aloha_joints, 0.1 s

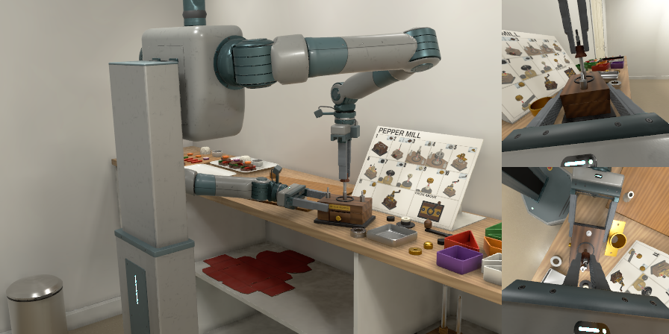R joints 95 30 -116 116 83 -67 -28, 509 -122 159, 0 0 -100, 91 41 0, 20. L joints 7 23 -46 97 109 -21 90, 492 -78 58, 40 -91 -9, -92 -40 0, 100. Torso joints 881. Base. Camera -842 -1400 607, 59 78 -22, 79 -61 -3
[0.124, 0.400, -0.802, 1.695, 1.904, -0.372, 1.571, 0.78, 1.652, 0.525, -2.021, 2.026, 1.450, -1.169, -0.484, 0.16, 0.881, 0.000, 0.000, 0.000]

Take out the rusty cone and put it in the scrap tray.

[0.124, 0.400, -0.805, 1.695, 1.900, -0.363, 1.576, 0.70, 1.680, 0.532, -2.005, 2.039, 1.485, -1.188, -0.491, 0.06, 0.881, 0.000, 0.000, 0.000]
